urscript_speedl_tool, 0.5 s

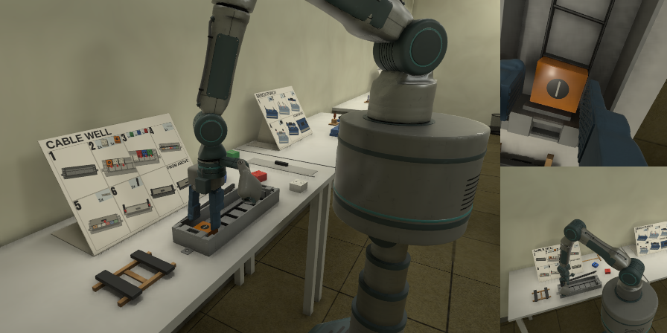R -92 418 741, 0 100 0, 85 0 -52, 55. Base. Camera 469, 0 34 94, 100 0 0

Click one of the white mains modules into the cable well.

speedl(in_tool([0.064, 0.010, -0.076, 0.01, 0.00, 0.27]), a=5)
rq_move(88)
set_base([0.000, 0.000, 0.000])
